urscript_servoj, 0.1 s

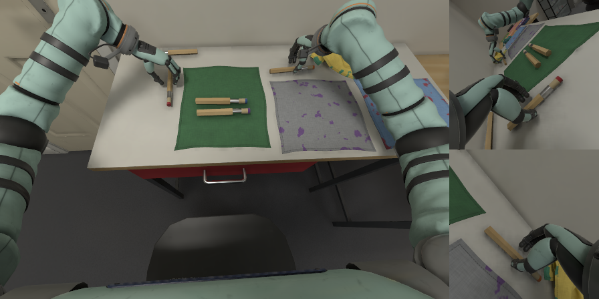R joints 57 52 -23 96 72 -92 59, 644 -260 872, 7 1 -100, 99 9 7, 27, tips 13 20 105, 18 59 105, 3 59 105. L joints 69 45 -31 79 125 -100 -20, 588 139 874, 0 -7 -100, -4 100 -7, 26, tips 13 -20 104, 18 -59 105, 3 -59 105. Torso joints 155. Base. Head -3 52. Camera 191 -5 1242, 41 -4 -91, -6 -100 1
servoj([0.9903, 0.9094, -0.4068, 1.6802, 1.2513, -1.6049, 1.0219]) # right
rq_move(169) # right
set_thumb([0.013, 0.020, 0.105]) # right
set_index([0.018, 0.059, 0.105]) # right
set_middle([0.003, 0.059, 0.105]) # right
servoj([1.1962, 0.7824, -0.5391, 1.3786, 2.1862, -1.7410, -0.3426]) # left
rq_move(172) # left
set_thumb([0.013, -0.020, 0.104]) # left
set_index([0.018, -0.059, 0.105]) # left
set_middle([0.003, -0.059, 0.105]) # left
set_torso([0.155])
set_base([0.000, 0.000, 0.0000])
set_head([-0.0581, 0.9022])

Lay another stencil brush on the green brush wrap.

servoj([0.9819, 0.9031, -0.4107, 1.6787, 1.2363, -1.5918, 1.0186]) # right
rq_move(170) # right
set_thumb([0.013, 0.019, 0.105]) # right
set_middle([0.003, 0.060, 0.105]) # right
servoj([1.1867, 0.7754, -0.5392, 1.3757, 2.1734, -1.7331, -0.3531]) # left
rq_move(178) # left
set_thumb([0.013, -0.021, 0.104]) # left
set_index([0.018, -0.060, 0.105]) # left
set_base([0.000, 0.000, 0.0005])
